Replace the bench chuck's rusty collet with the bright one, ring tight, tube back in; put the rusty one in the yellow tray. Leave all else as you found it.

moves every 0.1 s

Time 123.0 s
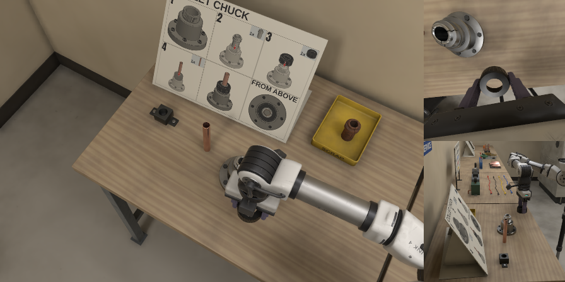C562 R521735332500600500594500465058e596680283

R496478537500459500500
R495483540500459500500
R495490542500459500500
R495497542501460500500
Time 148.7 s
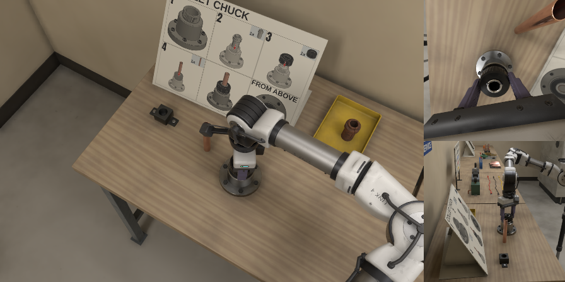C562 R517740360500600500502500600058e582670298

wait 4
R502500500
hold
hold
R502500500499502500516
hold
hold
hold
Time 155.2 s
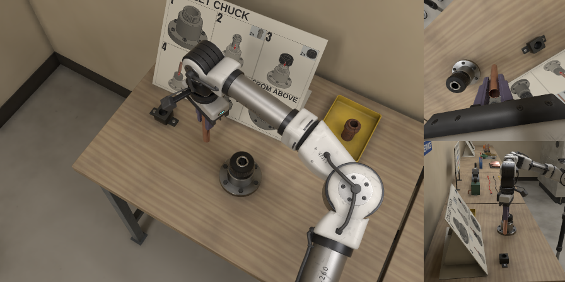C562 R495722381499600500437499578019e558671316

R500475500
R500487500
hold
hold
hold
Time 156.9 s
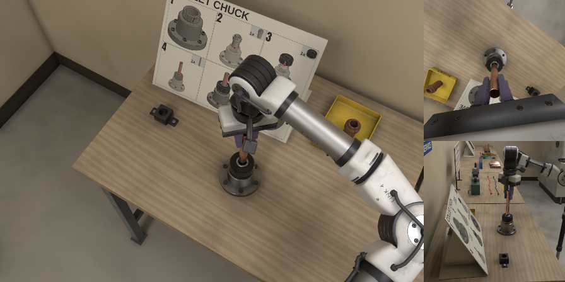C562 R517710360500600499402500480019e581672300

hold
hold
hold
R499501499
R499502499
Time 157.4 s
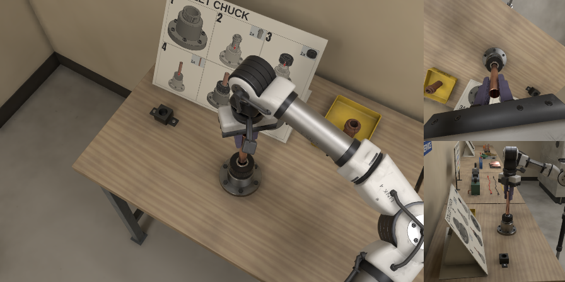C562 R517710360500600499402500480019e581672300

R500504499
R500506500
R500507500
R500506500
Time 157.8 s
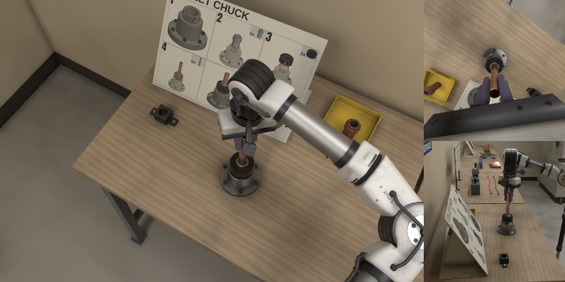C562 R517713360500600499402500480019e581673300

R500504500
hold
hold
hold
R500513500
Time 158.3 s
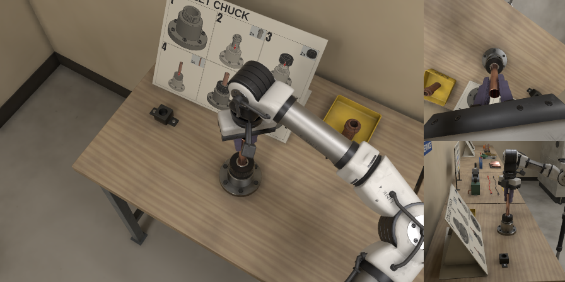C562 R517714360500600499402500480019e581673300

R500527500
R500535500e506521501
R499534500
R499526500
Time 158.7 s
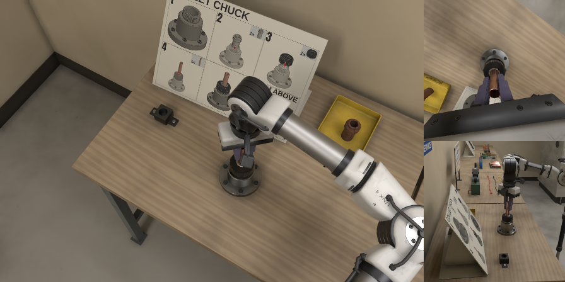C562 R517727360500600499402500480019e583681300

R499516500
R499508500
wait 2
R499502500500500501531
hold
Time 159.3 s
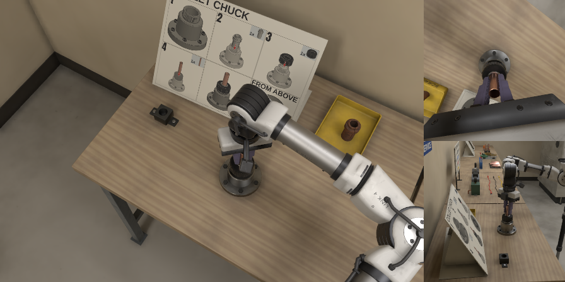C562 R517731360500600499402500481019e584682300

hold
hold
hold
R500500500500500500500
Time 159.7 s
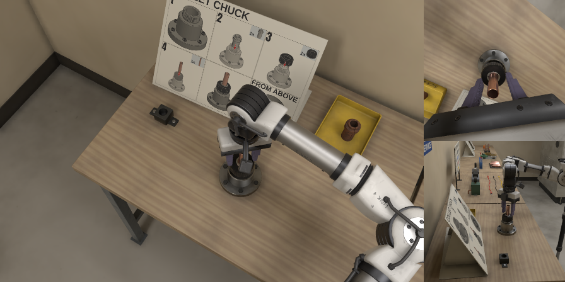C562 R517731360500600499402500480050e584683300

hold
hold
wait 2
R500488500500500500540
R500476500500500500540
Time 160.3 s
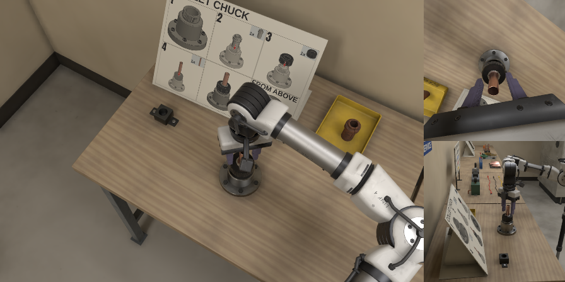C562 R517728360500600499402500480050e583682300

R500467500500500500540
R500463499500500500540
R495461491500500500540
R489463481500500500539
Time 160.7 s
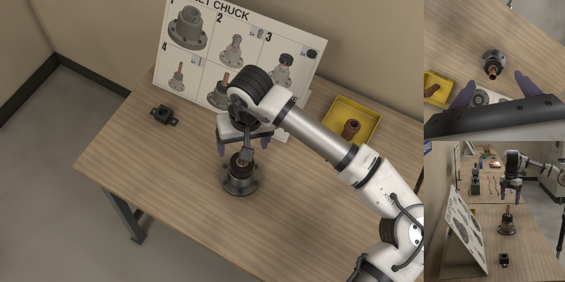C562 R515712357500600500402500480092e582674299

R482472470
R479483463
R481493465500500500500
R485498473
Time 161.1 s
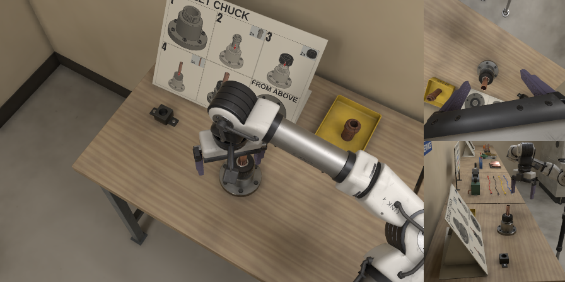C562 R507706343500600500402500480110e582668297

R491500485
R497500495
hold
R500500500
R501500502500500500470
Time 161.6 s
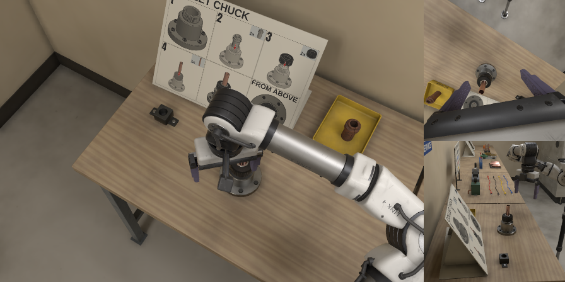C562 R506706340500600500402500480110e582667296

R506501511e500506503
R513503522
R519510532
R521517537
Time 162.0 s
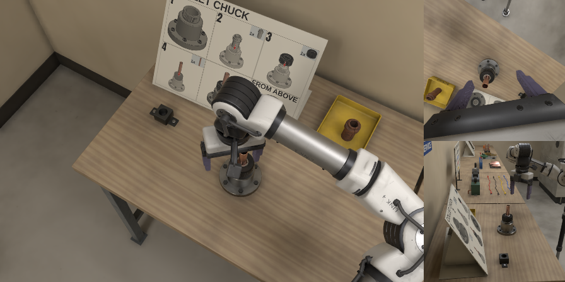C562 R511707349500600500402500480086e582670298

R519527534
R515534526
R508538514
R502540505
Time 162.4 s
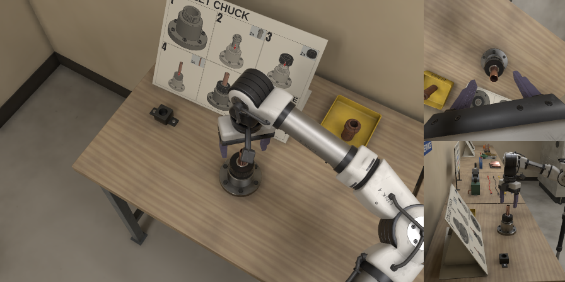C562 R517721360500600499402500481080e583677300

R500541500
R500539499
R500529500
R500517500
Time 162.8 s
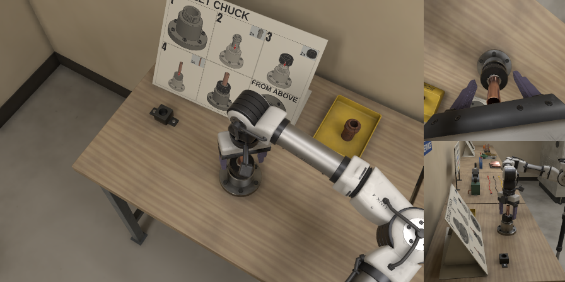C562 R517737360500600500402500480080e584685300

R500507500
hold
R500500500
hold
R500500500500500500460
R500500500500500500460
R500500500500500500460
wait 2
